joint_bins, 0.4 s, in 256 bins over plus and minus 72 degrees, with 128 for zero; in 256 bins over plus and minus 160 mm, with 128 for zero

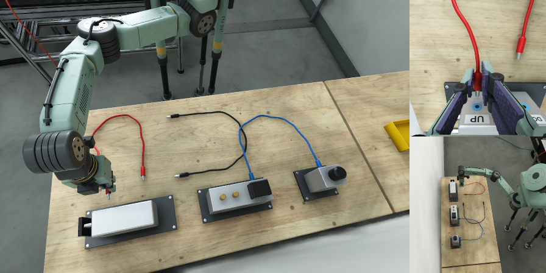R joints 65 101 -82 62 96 -102 -1, 757 -346 75, 0 0 -100, 0 100 0, 12. Torso joints 569. Camera 928 -151 675, -40 15 -90, 20 98 7

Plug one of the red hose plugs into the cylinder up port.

122 128 127 119 126 128 125 0 128
